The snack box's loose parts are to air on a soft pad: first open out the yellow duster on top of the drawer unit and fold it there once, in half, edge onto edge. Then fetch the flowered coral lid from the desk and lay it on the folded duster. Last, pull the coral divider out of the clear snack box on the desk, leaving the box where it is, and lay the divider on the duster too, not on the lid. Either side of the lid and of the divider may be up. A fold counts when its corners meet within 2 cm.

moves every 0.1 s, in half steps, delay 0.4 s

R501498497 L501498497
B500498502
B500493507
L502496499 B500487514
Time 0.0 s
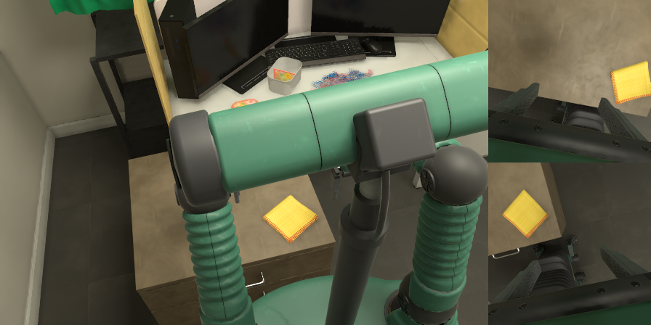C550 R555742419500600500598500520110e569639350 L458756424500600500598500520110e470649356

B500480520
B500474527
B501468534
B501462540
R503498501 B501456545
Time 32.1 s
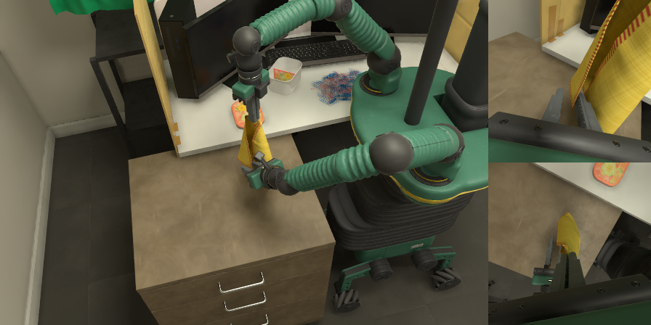C550 R488728480501600500563499578002e549667528 L479775473454556569583500555012e565686404

hold
hold
hold
hold
hold
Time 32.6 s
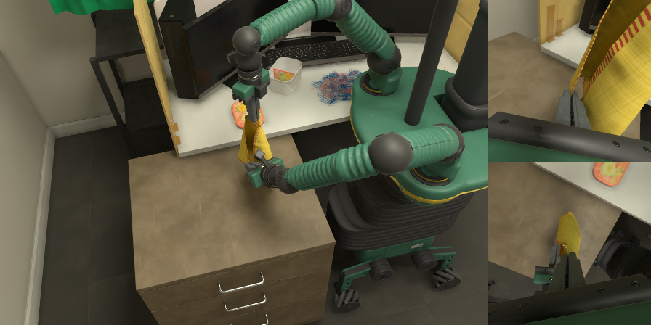C550 R488728480501600500563499578002e549667528 L480776475455556569583500555002e565686404

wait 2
R499498503499470506500 L498494497491502501500
R497498502498440508500 L490492492481504501500
R495498506501430509500 L481488484477504499500
R490496510501428509500 L474484477477504499500
R482498510501428509500e491502518 L469480466477506502500
R477500509504428509500e485506517 L468478457477506502500
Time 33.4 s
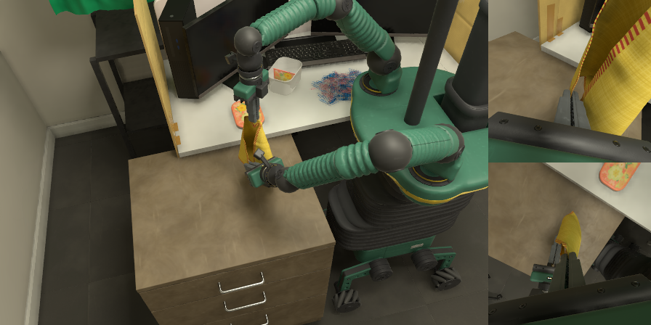C550 R487729480498600500544501590002e550665529 L479775474455560566584503554002e564683408

R469502512505428511500e482512513 L467474450477504499500
R460502513505428511500e480516509 L468468444477504499500
R450506515507430510500 L471462440477504502500
R443508515510430510500 L474460438477506502500
R438514512511430512500 L476454441478506500500
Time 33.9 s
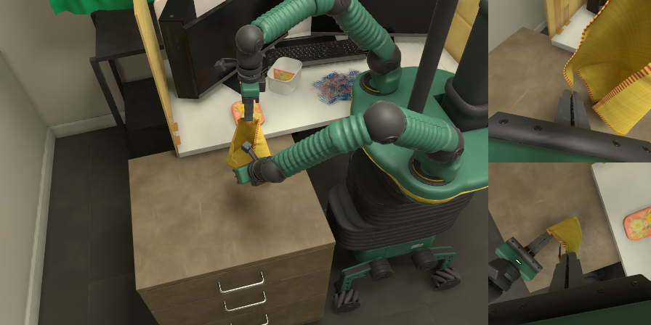C550 R481729482490599498478500598002e549666534 L470770463459573555587513548002e563676421

R434516507511428512500 L478450447478504500500
R431514502511428512500 L480448453478504500500
R431512499512430514500 L480448458477506499500
R435514494514430513500 L483450461477506499500
R441516492515430514500 L483452468478504500500
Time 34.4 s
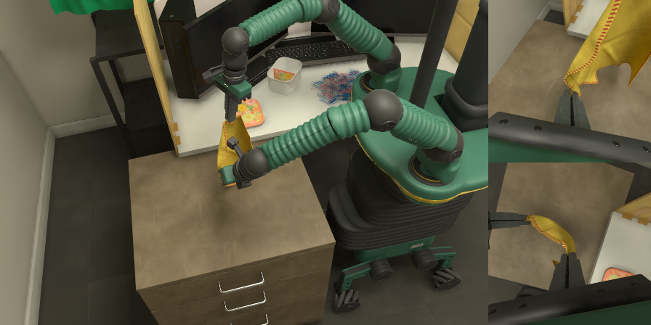C550 R465733485483599497423489563002e540674533 L463760447461582541589522540002e562674427

R452516490516430516500 L481456472478504500500
R463514489517430515500 L478460476477506502500
R472512491517430515500 L477464482477506502500
R477512494519432514500 L479470483478504500500
R483506500519432514500 L485480486478504500500
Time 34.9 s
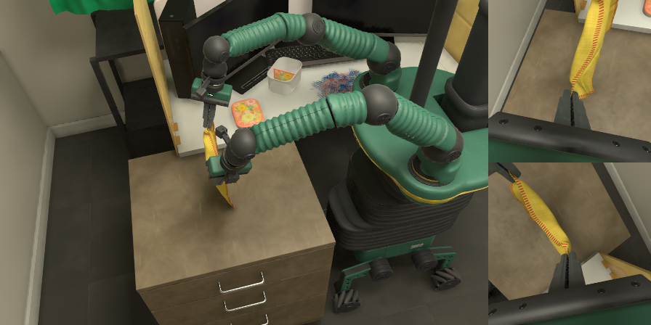C550 R449737483475597495403475502002e531687527 L458747437463589525591529531002e560675432

R490502500518436512500 L493486490478506500500
R498498501513460508500 L499492496
R503496501505486504500 L503496501496500501500
R503496501
hold
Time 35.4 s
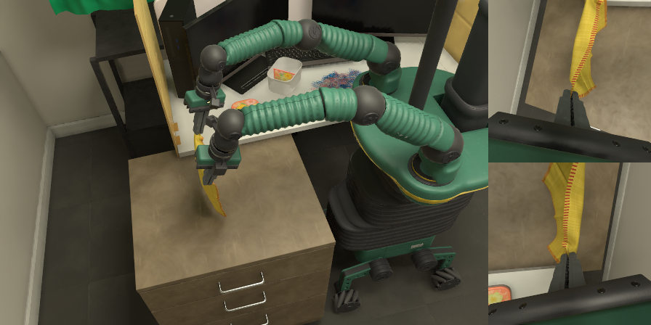C550 R442741482467594494425470440002e530688528 L453741433464593509592534519002e555679436

hold
hold
R506498501 L504498499
hold
hold
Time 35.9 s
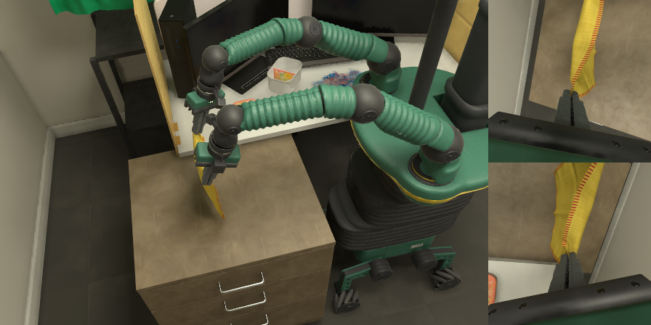C550 R442741482466594494430470435002e530688528 L453741433464593507592534519002e555678437

hold
R503498501500498500500
hold
hold
hold
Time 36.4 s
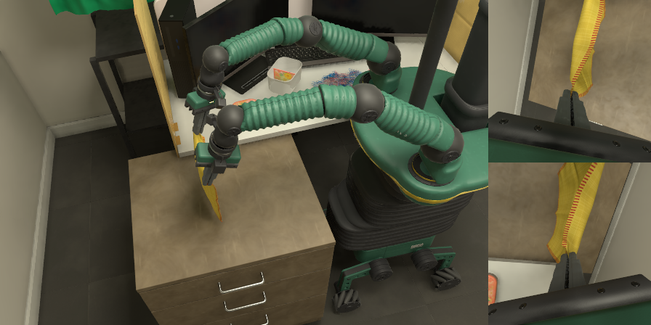C550 R442741482466594494430470435002e530688528 L453741432464593507592534519002e555678437

hold
hold
hold
hold
hold
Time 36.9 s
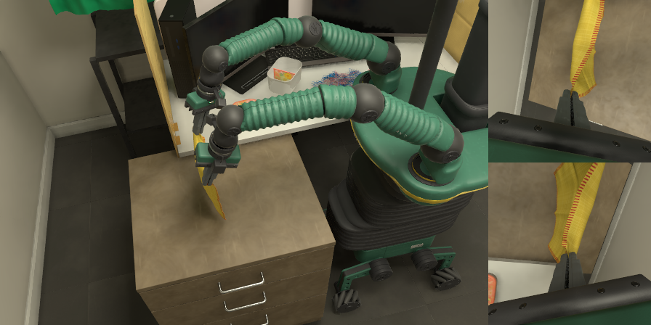C550 R442741482466594494430471435002e530688528 L453741432464593507592534519002e555678437

hold
hold
hold
hold
hold
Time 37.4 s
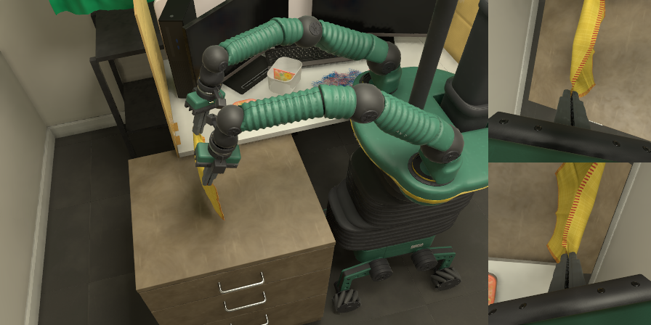C550 R442741482466594494430471435002e530688528 L453741432464593507592534519002e555678437

hold
hold
hold
hold
hold
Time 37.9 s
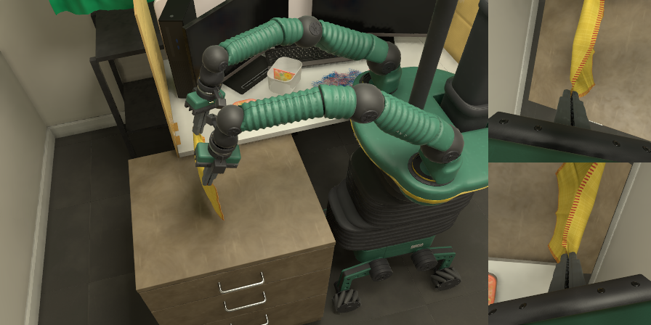C550 R442741482466594494430471435002e530688528 L453741432464593507592534519002e555678437

R529520504501498497500e502486530 L531520506
R560546509503496493500e510470554 L558546511501500497500
R579556516503494491500 L577558517
R586560518503494486500 L583564515499502496500
R585564517504494485500 L582568513501502494500e533470509
R579566516504494485500 L580570513501500494500
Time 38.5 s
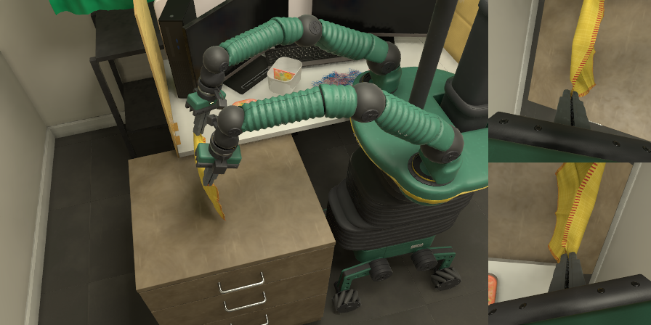C550 R446745482468594494430472434002e532684535 L456745433464593507592534519002e560673437

R579568516504494485500 L580572513501500494500
R582570516504492485500 L577572512501500494500
R576572515503492486500 L576574511501500494500
R569572515504494488500e491512516 L576576511
R572572516503494486500e489514512 L578570511501500494500
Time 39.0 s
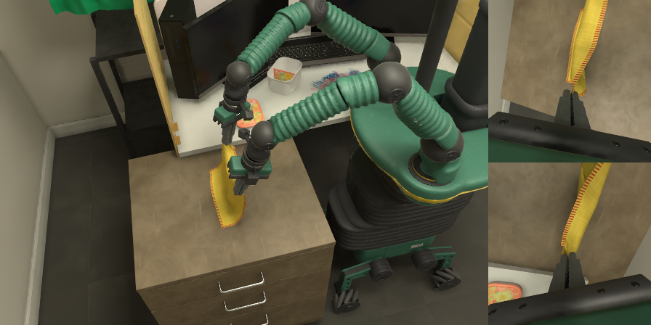C550 R467762486478598496431482430002e536677544 L477763437467594508593531519002e570664439

R579570516504492485500e490512510 L583562511
R586560516504492485500 L590556513501500494500
R591552515503494486500 L592550514
R581542515502494489500 L584540512499502496500
R564534514502494489500 L567532509
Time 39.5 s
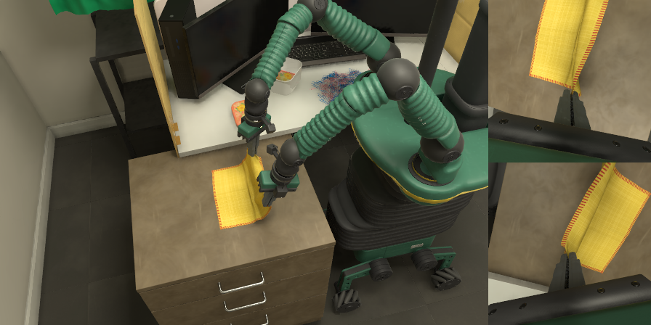C550 R487783491491600498434493425002e535678547 L498784440471595508594527519002e573662438

R532532504 L535526505501500497500
R505532497 L506524501
R490532490 L492524498
R493530490 L492522498
R508520509 L501512502
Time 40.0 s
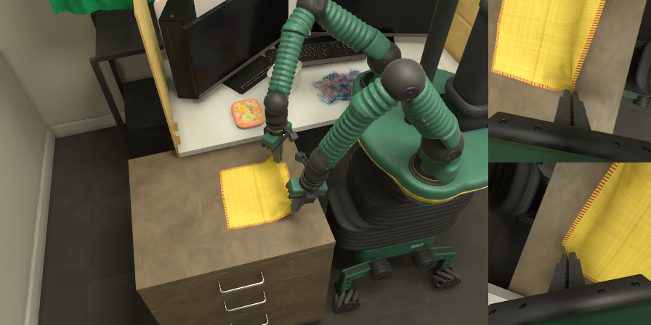C550 R507796494501600500439501421002e534679548 L518796443474596508595525519002e573662435

R521508527 L511504505500500500500
R516500523 L512500504
R507498510
hold
hold
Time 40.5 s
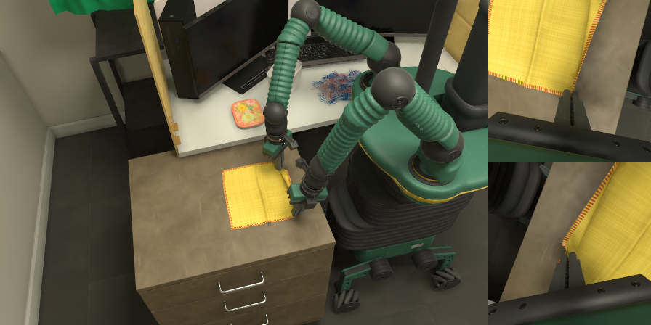C550 R507804494502600500439502421002e532682547 L517802443474596509595524519002e569665434

hold
R506498505500500500518 L502494499500500500514
R510498510500500500538 L500494500500500500528
R511498512 L500494500
R512492511 L503492501
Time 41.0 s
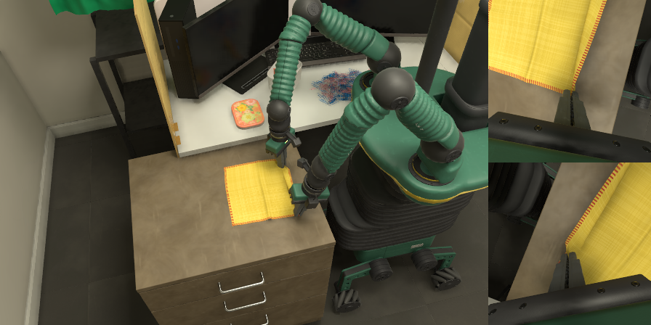C550 R508804496502600500439501421002e532682547 L518802443475596509595523519002e569665434

R509464506 L504480499499500496500
R504434502500502500500 L504466499496500491500
R488430504500508500500 L499452498494500487500
R472442502500514500500e512490514 L492446496494498485500
R461460500500524500500e499502506 L476452490494498485504
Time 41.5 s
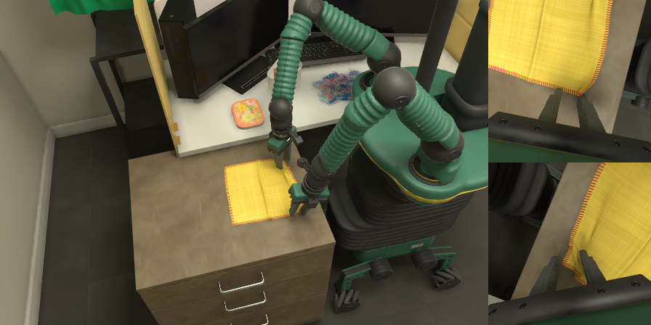C550 R510803499502600500439501421040e535679549 L518801443475596509595523519030e571664435

R457476498500532500503e492508496 L461460486494498485503
R454482493501534502500 L451468483496500488500
R452482490501534502494 L449474482496500491500
R450480491501534502500 L447476480497500492500
R447478490501534502500 L447478483497500492500e465528505
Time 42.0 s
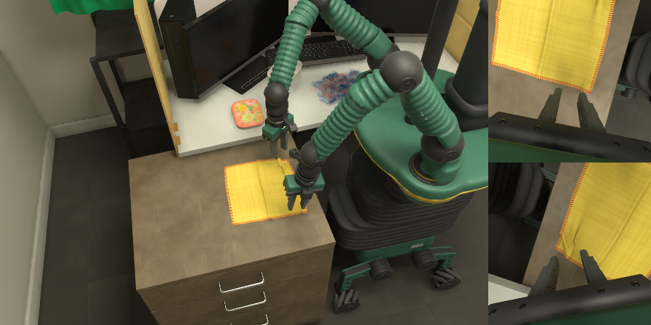C550 R504788499501600500428501430040e538675552 L515789442487599504597512519034e573662443

R445478492501534502500 L447478480498500494500e465530505
R445478492499534503500 L450478481497498495503e464530501
R447478493499534503500 L457480484497498495500e468530496
R451480493499532503500 L466484487498500497500e473528497
R469488494501520502503 L482490491499500498500e483518500
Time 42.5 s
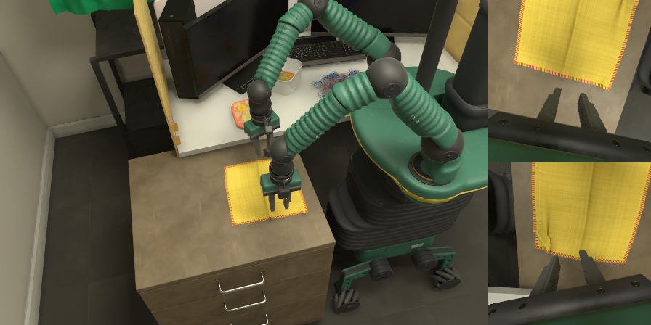C550 R490784497501600501410501457037e535679547 L500783437496600501598503519033e564668444

R491494497
R501496502500500500495
hold
hold
R502498499
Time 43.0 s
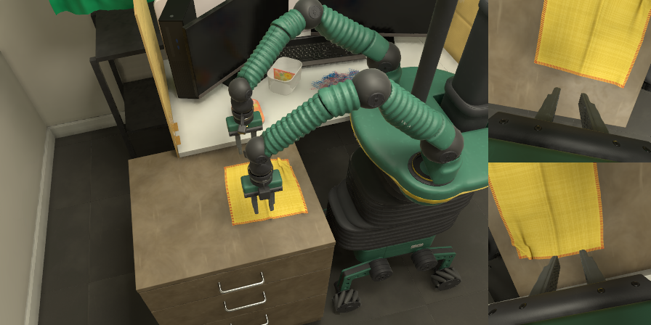C550 R478780495500600501402500480040e532682543 L491779433500600500598500520036e559673444

hold
hold
hold
hold
hold
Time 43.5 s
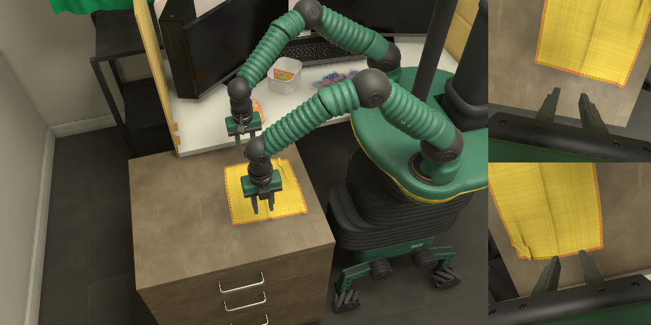C550 R478780495500600500402500480036e532682543 L491779433500600500598500520036e559673444

R502496499 L500496500
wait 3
R531512506500496500500
R561528511500490500500
R575536514498488501500
R574538512498486501500
R572540513500486500500
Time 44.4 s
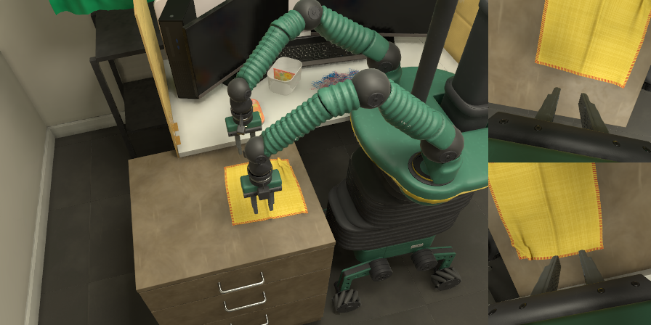C550 R479780495500600500402500480036e533681544 L491779433500600500598500520036e559673444

R571540511502488499500
R564544512500490500500
R554546511500490500500e494506502
R535544505
R516536501
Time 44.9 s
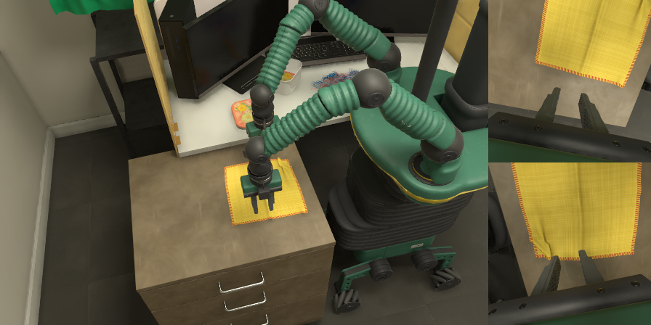C550 R498791498499600500405500468036e538675546 L491779433500600500598500520036e559673444

R506520501
R503504501 L502498499
hold
hold
R498504501
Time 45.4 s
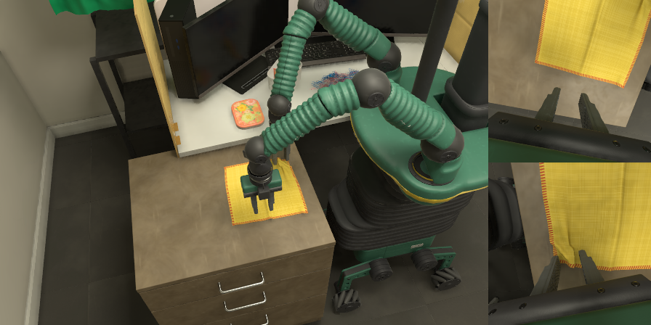C550 R507803500500600500407500463036e536678545 L491779433500600500598500520036e559673444

R496510501
hold
R498502501
hold
hold
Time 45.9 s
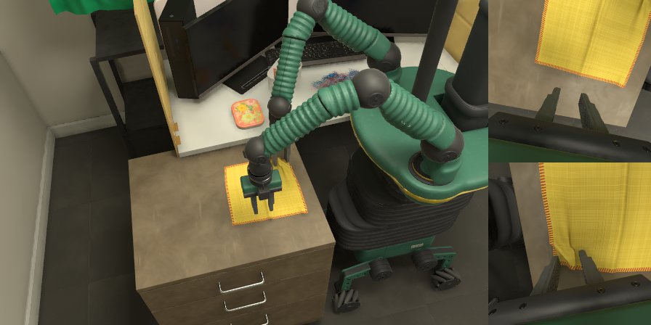C550 R507804500500600500407500463036e535678545 L491779433500600500598500520036e559673444

R504504502500500500506
R507504503500500500511
R508504504
R508506504500500500506
R508506504
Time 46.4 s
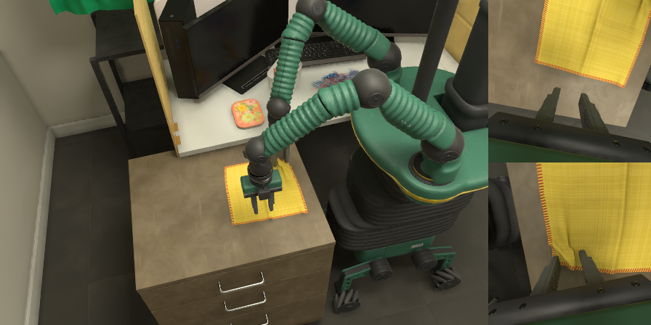C550 R507804500500600500407500463038e535679545 L491779433500600500598500520036e559673444

R508506504500500500506
R511506505
R511506505
hold
hold
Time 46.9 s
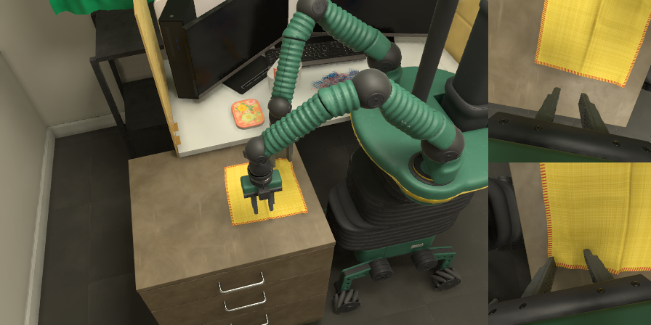C550 R508804501500600500407500463057e535678545 L491779433500600500598500520036e559673444

hold
R502480503 L504504509500502500500
R498456504500500500494 L510514518
R480444499500506500500 L514518524500504500500
R462448495500514500485 L518520526500504500500
R443460491500520500500 L517524527500504500500
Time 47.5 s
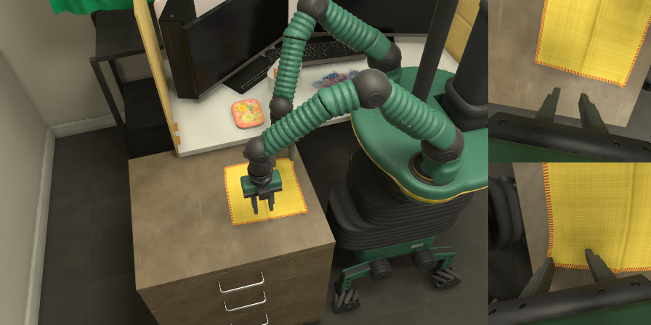C550 R509804501500600500407500463058e536677546 L491779433500600500598500520036e559673444

R429470489500522500493 L515526526500504500500
R426474488500522500500 L514522524500504500500
R435474491500520500500 L510516522
R462482495501512502500 L506508513
L505500504
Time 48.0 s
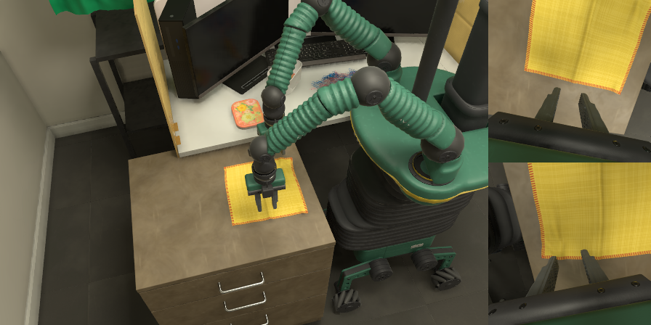C550 R499792500500600500403500474037e537676547 L495786440500600500599500516036e559673446

hold
hold
R500524500 L499524503
R497550499500498500500 L497550507500498500500
R497562499 L497560507
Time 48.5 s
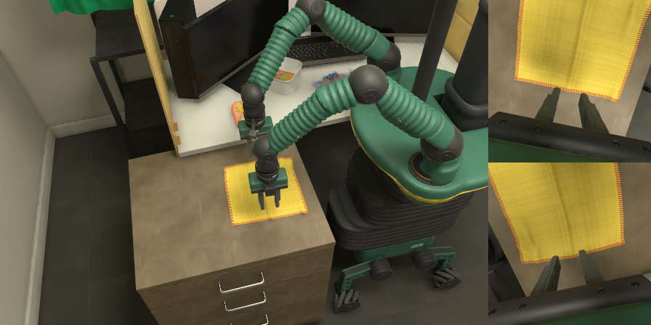C550 R488789498500600501401500485036e535679545 L496789443500600500599500515036e559673448

R498558501498498501500e476538500 L501554504
R501544502 L504542502
R503528501 L506528501
R503512501 L506512501
L503502501
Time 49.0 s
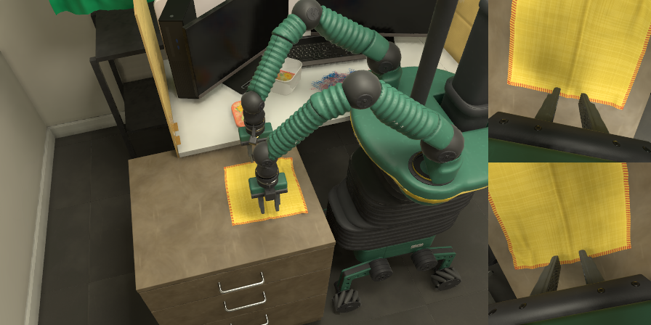C550 R487799498500600501401501484036e530686544 L496799444501600500599499516036e554680448

hold
hold
R503502501500500500493 L502500499500498500493
hold
hold
